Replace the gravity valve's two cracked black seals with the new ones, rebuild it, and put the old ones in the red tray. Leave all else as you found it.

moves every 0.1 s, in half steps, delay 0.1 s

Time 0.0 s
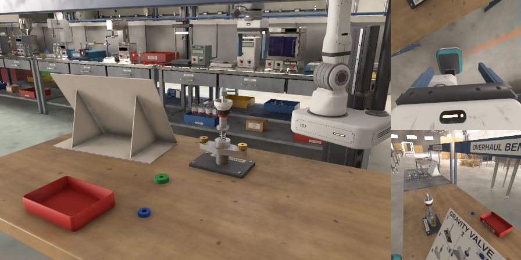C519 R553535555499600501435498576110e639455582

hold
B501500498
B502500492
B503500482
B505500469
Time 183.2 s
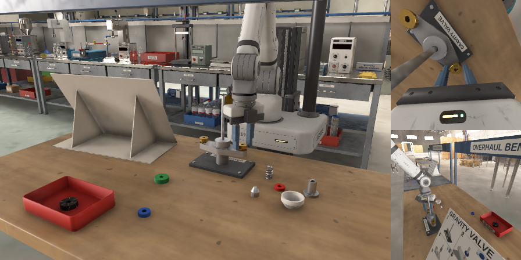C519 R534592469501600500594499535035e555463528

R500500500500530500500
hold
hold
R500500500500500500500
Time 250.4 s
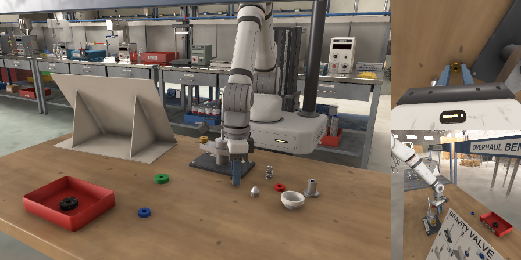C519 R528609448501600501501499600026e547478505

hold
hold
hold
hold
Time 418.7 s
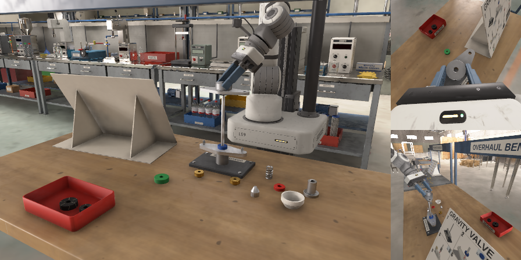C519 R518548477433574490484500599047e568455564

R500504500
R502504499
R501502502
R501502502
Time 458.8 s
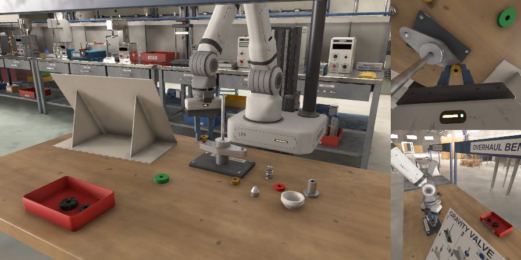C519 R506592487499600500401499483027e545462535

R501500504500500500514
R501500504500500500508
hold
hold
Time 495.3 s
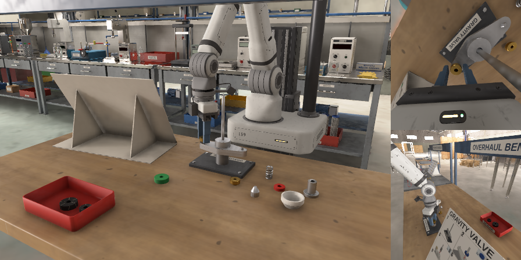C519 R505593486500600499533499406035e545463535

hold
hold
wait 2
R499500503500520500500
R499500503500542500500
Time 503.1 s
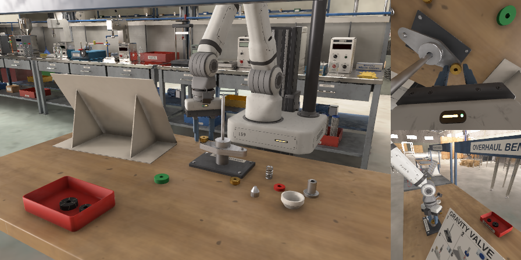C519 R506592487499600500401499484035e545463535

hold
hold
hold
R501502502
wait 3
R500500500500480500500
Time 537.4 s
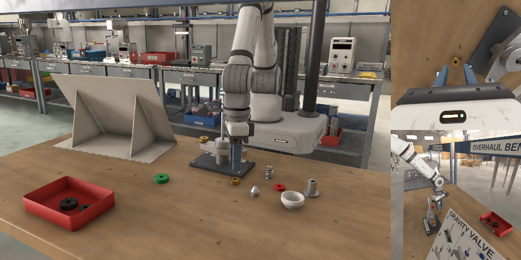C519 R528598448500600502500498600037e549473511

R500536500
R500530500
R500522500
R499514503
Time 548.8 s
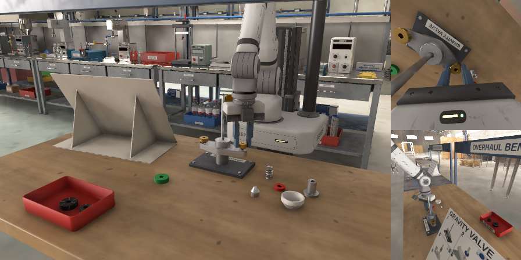C519 R534591469502600500599498516027e555462529

hold
hold
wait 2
R501500502500480500500
R501500502500458500500
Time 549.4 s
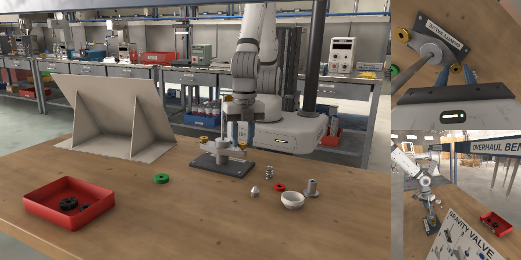C519 R534591469502600500599498516035e556462530

R500500500500434500500
R500500500500416500500
R500502500500406500500
R500502500500404500500
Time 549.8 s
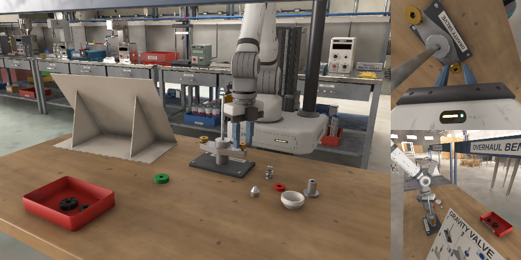C519 R535591469502600500583498556035e556462529

R500500500500404500500
R500500500500404500500
R500500500500404500500
R500502500500406500500
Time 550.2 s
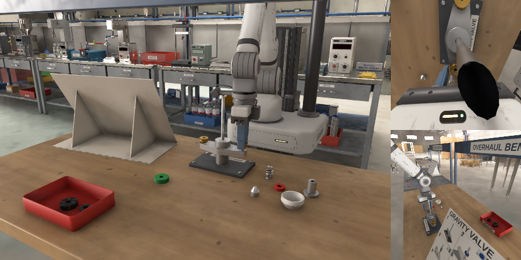C519 R535591469501600501527499596035e556463529

R500502500500422500500
R500502500500444500500
R500500500500470500500
hold
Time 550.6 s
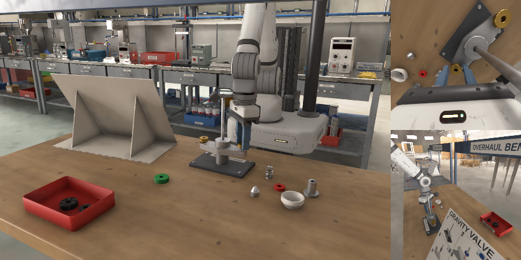C519 R535592470500600502472499596035e555463529

hold
R500500500500500500465
hold
hold
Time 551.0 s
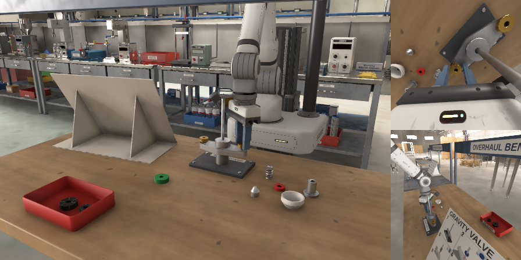C519 R535592470500600502467499594035e555463529

hold
hold
hold
R500498500500520500500
R500498500500542500500
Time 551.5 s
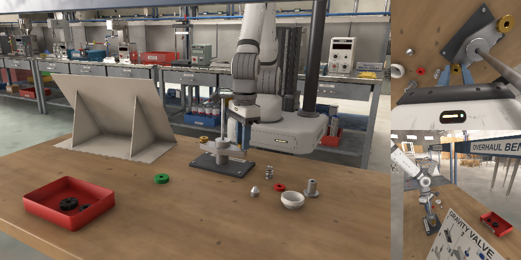C519 R535592470500600502467498594027e555463529

R500498500500568500500
R500498500500586500500
R500498500500594500500
R500498500500596500500
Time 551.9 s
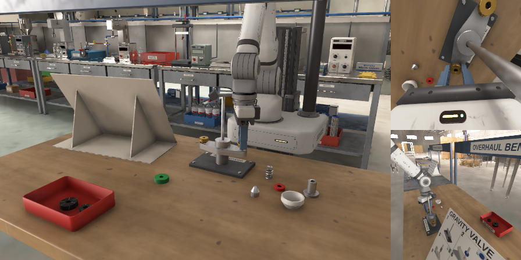C519 R535592470501600501511498599027e555463529

R500498500500596500500
R500498500500596500500
R500498500500596500500
R500498500500594500500
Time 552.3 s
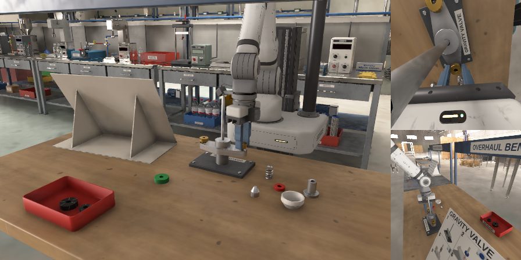C519 R535592469502600501572498569027e555463529

R500498500500578500500
R500498500500556500500
R500498500500530500500
hold
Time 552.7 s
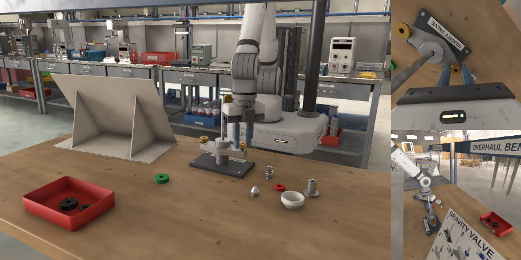C519 R534592469502600500598498520027e555463529

hold
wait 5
R500496500500500500514
R500496500500500500508
hold
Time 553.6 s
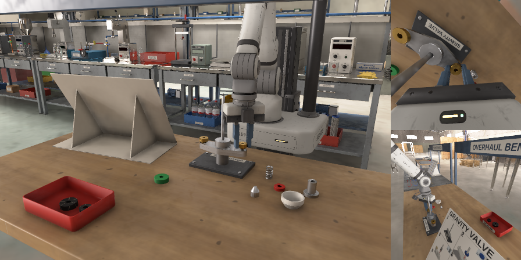C519 R534592469502600500599498516027e555463529

hold
hold
hold
hold
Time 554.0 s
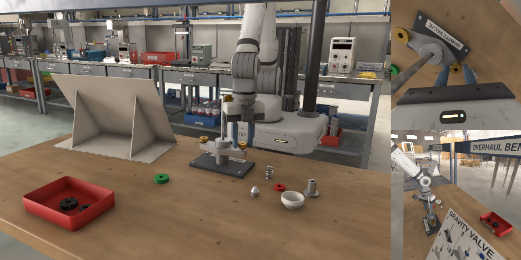C519 R534591469502600500599498516035e555463529

hold
hold
hold
R500502500
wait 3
R501500502500480500500
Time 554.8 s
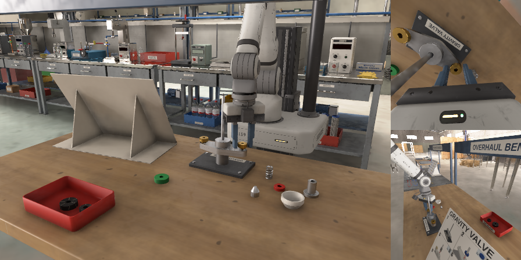C519 R534592469502600500599498516035e555463529

R501500502500458500500
R500500500500434500500
R500500500500416500500
R500500500500406500500
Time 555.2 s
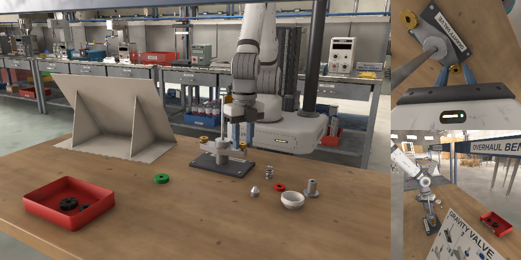C519 R535592469502600500587498549035e555463529

R500500500500404500500
R500498500500404500500
R500500500500404500500
R500500500500404500500
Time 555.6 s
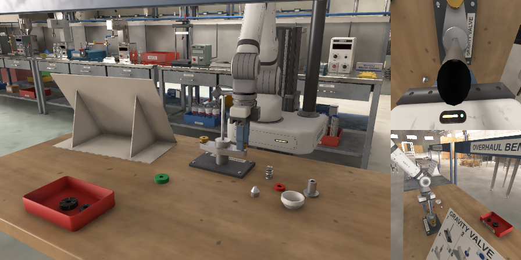C519 R535592469501600501544499590035e555463529

R498500501500406500500
R500498500500422500500
R500498500500444500500
R500500500500470500500
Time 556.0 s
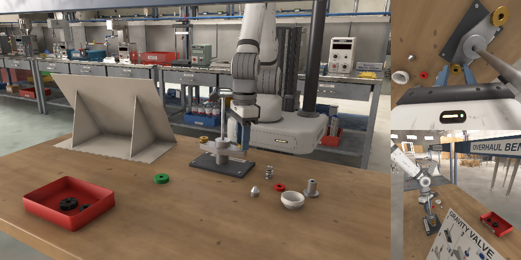C519 R535592470500600501480499598035e555463529

hold
R500500500
hold
R500500500500500500465
hold
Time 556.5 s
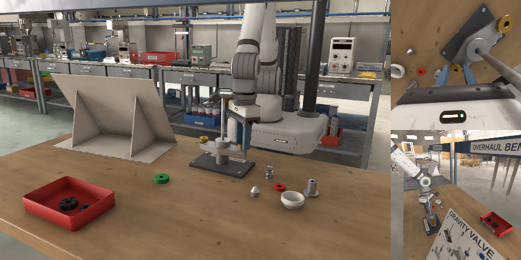C519 R535592470500600501468499595035e555463529

hold
hold
hold
hold
R500498500500520500500
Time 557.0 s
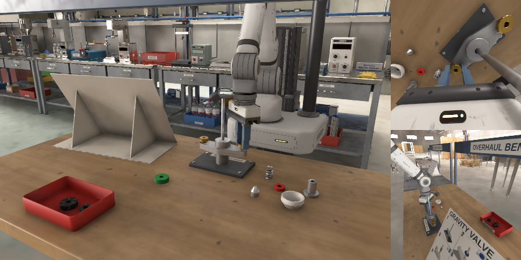C519 R535592470500600501467499595027e555463529

R500498500500542500500
R500498500500566500500
R500498500500584500500
R500498500500594500500
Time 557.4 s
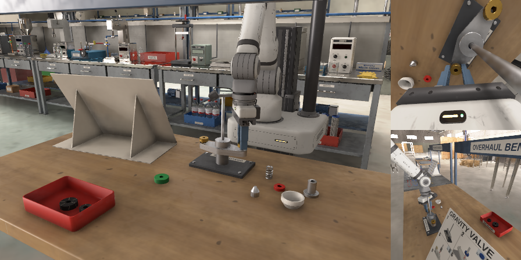C519 R535592470501600501502499600027e555463529

R500498500500596500500
R500498500500598500500
R500500500500598500500
R500500500500596500500
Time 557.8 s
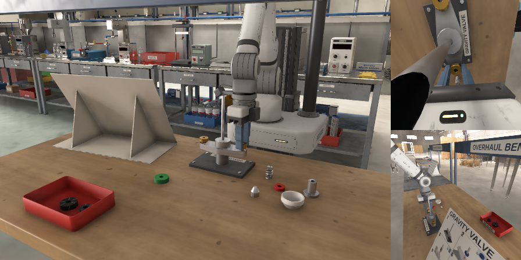C519 R535592469501600501559499581027e555463529

R500500500500592500500
R500500500500576500500
R500500500500556500500
R500500500500532500500
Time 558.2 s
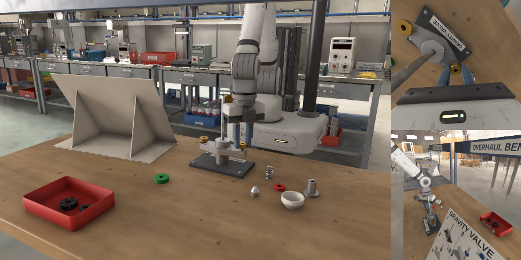C519 R534592469501600500597499525027e555463529

hold
hold
hold
R500498500500500500514
R500498500500500500508
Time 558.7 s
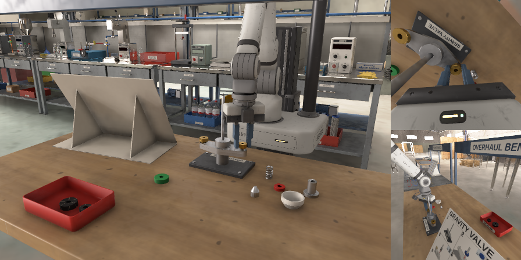C519 R534592469501600500599499515027e555463529

hold
R500500500
hold
hold
hold
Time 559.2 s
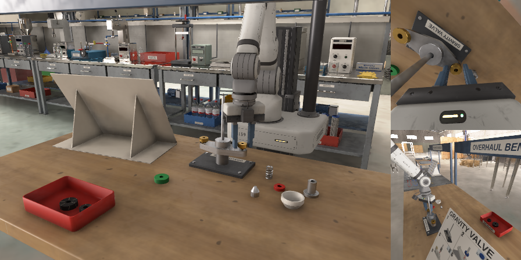C519 R534592469501600500599499515035e555463529

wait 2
R500500500500480500500
R500500500500458500500
R500500500500432500500
R500500500500414500500
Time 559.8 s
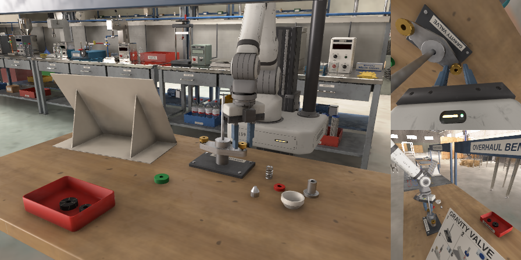C519 R534592469501600500594499535035e555463529

R500498500500406500500
R500498500500404500500
R500500500500404500500
R500500500500404500500
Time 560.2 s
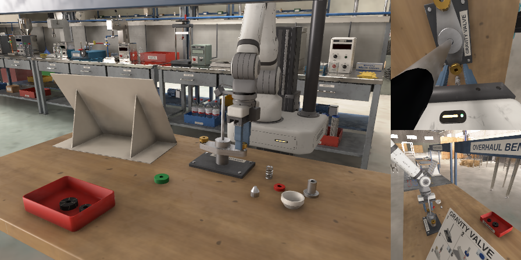C519 R535592469501600501558499581035e555463529

R500500500500404500500
R500500500500408500500
R500500500500424500500
R500500500500444500500
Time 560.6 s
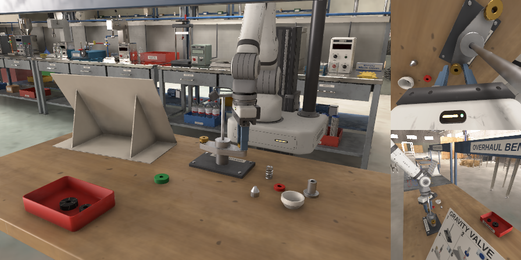C519 R535592470500600501486499599035e555463529

R501500502500470500500
hold
R500500500500498500500
hold
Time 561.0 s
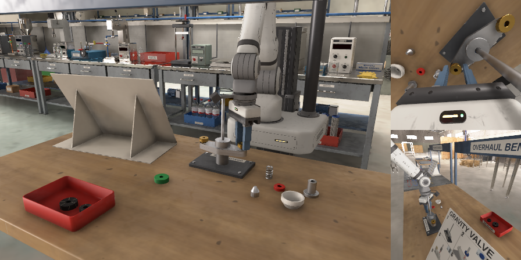C519 R535592470500600501468499595035e555463529

hold
R500498500502500499465
hold
R500500500
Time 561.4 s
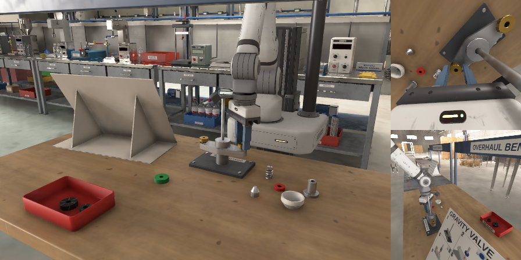C519 R535592470500600502467498594035e555463529

hold
hold
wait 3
R500500500498520501500
R500500500498542501500
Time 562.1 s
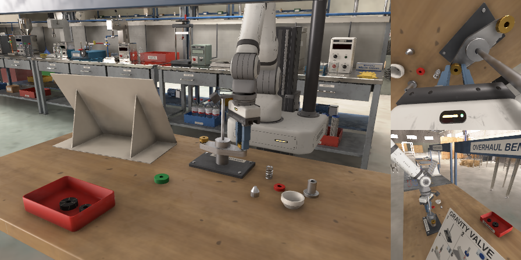C519 R535592470500600502467498594026e555463529

R500500500500568500500
R500500500500586500500
R500500500500594500500
R500500500500596500500
